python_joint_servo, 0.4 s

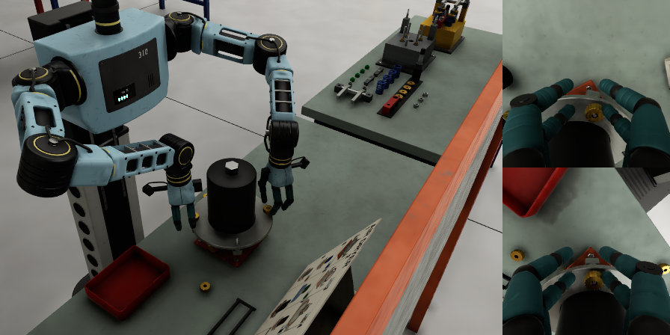R joints 92 39 -114 123 -104 68 132, 358 -98 107, 3 4 -100, -70 71 0, 30, tips 18 -23 131, 19 23 131, -19 27 132, -19 -22 131. L joints 84 26 -101 81 -91 74 25, 514 95 108, -2 -5 -100, 87 -50 1, 30, tips 19 23 131, 19 -23 131, -19 -22 131, -19 29 132. Torso joints 732. Base. Camera 971 -743 953, -43 67 -61, 83 56 3
right.servo_j([1.599, 0.680, -1.984, 2.148, -1.810, 1.189, 2.307])
right.gripper.move(0.030)
right.move_thumb(0.018, -0.023, 0.131)
right.move_index(0.019, 0.023, 0.131)
right.move_middle(-0.019, 0.027, 0.132)
right.move_ring(-0.019, -0.022, 0.131)
left.servo_j([1.461, 0.461, -1.762, 1.415, -1.591, 1.286, 0.436])
left.gripper.move(0.030)
left.move_thumb(0.019, 0.023, 0.131)
left.move_index(0.019, -0.023, 0.131)
left.move_middle(-0.019, -0.022, 0.131)
left.move_ring(-0.019, 0.029, 0.132)
torso.move(0.732)
base.move(0.000, 0.000, 0.000)

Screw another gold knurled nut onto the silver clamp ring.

right.servo_j([1.603, 0.569, -1.966, 2.123, -1.797, 1.199, 2.396])
right.move_middle(-0.019, 0.022, 0.131)
right.move_ring(-0.019, -0.023, 0.131)
left.servo_j([1.451, 0.344, -1.745, 1.277, -1.570, 1.305, 0.408])
left.move_thumb(0.019, 0.024, 0.131)
left.move_middle(-0.019, -0.023, 0.131)
left.move_ring(-0.019, 0.022, 0.130)
torso.move(0.730)
